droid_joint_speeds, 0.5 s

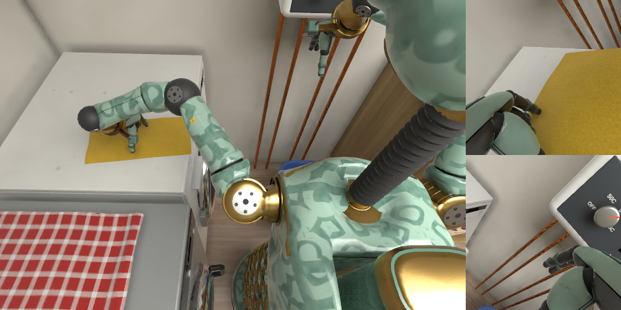R joints 148 3 75 68 114 86 -118, 395 18 1092, 0 0 -100, 100 0 0, 81, tips 13 -10 103, 18 89 104, 3 90 105. L joints 121 27 -75 80 -89 82 64, 332 487 862, -1 1 -100, -98 17 1, 61, tips 12 11 103, 13 -89 104, 5 -37 62. Torso joints 573. Camera -115 217 1439, 56 -1 -83, 1 -100 2

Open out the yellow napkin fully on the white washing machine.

[-0.01, -0.02, 0.00, -0.02, 0.00, 0.00, -0.01, 0.00, 0.000, 0.000, 0.000, 0.000, 0.000, 0.000, 0.000, 0.000, 0.000, -0.02, 0.01, 0.02, -0.01, 0.02, -0.02, 0.03, 0.25, 0.000, 0.000, 0.000, 0.000, 0.000, 0.000, 0.000, 0.000, 0.000, 0.000]
